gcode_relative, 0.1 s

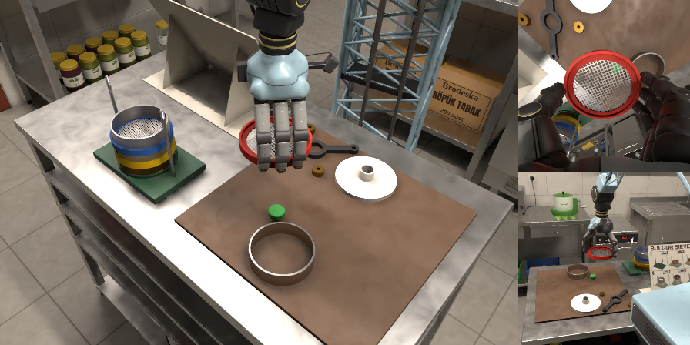R 771 63 193, 1 1 -100, 77 64 1, 129, tips 0 -79 176, 30 68 178, 0 74 178, -30 67 178. Base. Camera 1326 393 718, -60 -40 -69, -55 84 -1

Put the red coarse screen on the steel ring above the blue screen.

G91 G1 X4.2 Y-17.2 Z9.5 A0.0 B0.0 C-2.3 S114.1
